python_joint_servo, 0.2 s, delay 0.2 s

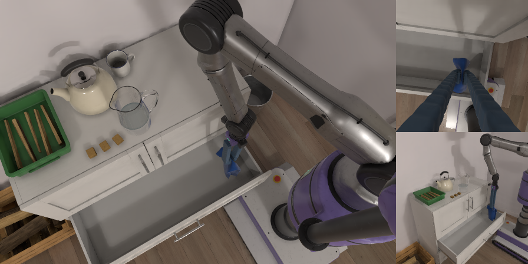R joints -25 71 135 0 -26 25, 394 172 594, -1 0 -100, 1 -100 0, 7. Torso joints 255. Camera 94 528 2021, 32 -19 -93, -50 -87 1
arm.servo_j([-0.439, 1.247, 2.350, -0.007, -0.445, 0.434])
arm.gripper.move(0.007)
torso.move(0.255)

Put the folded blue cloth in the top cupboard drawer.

arm.servo_j([-0.442, 1.274, 2.342, 0.001, -0.473, 0.439])
